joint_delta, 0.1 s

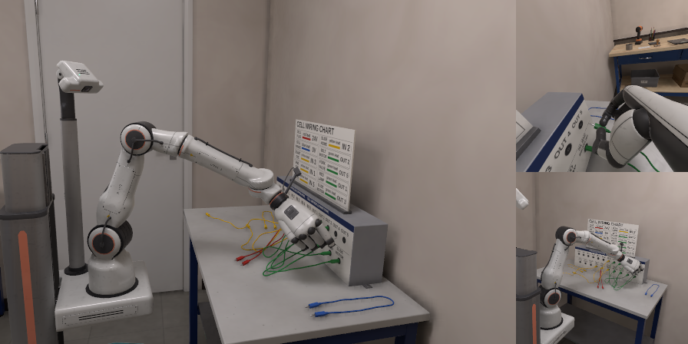R joints 22 11 103 -68 34 125, 699 -344 126, 69 -7 -72, -12 -99 -2, 0, tips 26 53 154, 27 78 157, 9 65 87, -14 62 78, -32 60 71. Torso joints 284. Base. Camera 66 -1282 573, 37 91 -20, 93 -37 4

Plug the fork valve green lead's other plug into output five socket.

R500500500500500501501t503509495i501492496m500499501r500500501l501500500
